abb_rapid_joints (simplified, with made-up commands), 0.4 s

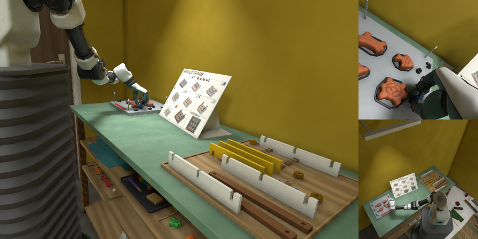R joints 39 0 44 -36 -69 74, 604 -316 823, 0 0 -100, 43 -90 0, 7, tips 15 35 124, 23 57 125, 6 58 124, -11 43 56, -22 42 51. Torso joints 395. Base. Camera -748 -568 1126, 96 1 -27, 3 -100 5
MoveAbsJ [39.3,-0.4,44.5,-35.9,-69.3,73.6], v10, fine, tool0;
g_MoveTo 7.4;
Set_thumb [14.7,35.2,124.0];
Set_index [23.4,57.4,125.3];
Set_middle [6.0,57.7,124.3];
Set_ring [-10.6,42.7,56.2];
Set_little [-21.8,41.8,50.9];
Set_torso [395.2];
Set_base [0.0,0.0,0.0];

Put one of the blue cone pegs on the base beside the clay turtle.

MoveAbsJ [39.3,-0.4,44.5,-35.8,-69.4,73.6], v10, fine, tool0;
g_MoveTo 10.1;
Set_thumb [14.6,33.0,124.1];
Set_index [23.4,59.6,125.4];
Set_middle [6.0,59.8,124.3];
Set_ring [-10.8,43.0,56.1];
Set_little [-21.1,41.0,51.6];
Set_base [-0.1,0.0,0.0];
